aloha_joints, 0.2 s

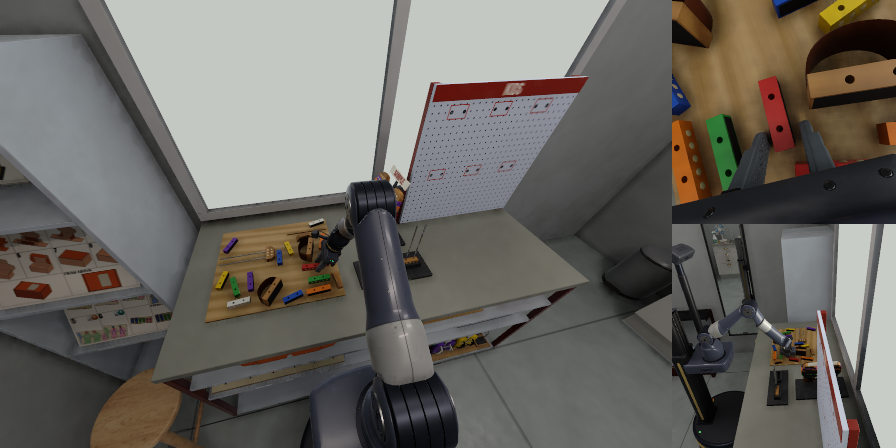R joints 2 65 73 42 49 -117, 588 94 25, 4 50 -87, 100 -8 0, 36. Torso joints 530. Base. Head -12 43. Camera 23 137 781, 72 -15 -68, -20 -98 0
[0.034, 1.128, 1.280, 0.728, 0.852, -2.043, 0.33, 0.530, 0.000, 0.000, 0.000, -0.205, 0.749]

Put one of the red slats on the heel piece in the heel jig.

[0.034, 1.126, 1.283, 0.727, 0.849, -2.055, 0.08, 0.530, 0.000, 0.000, 0.000, -0.204, 0.749]
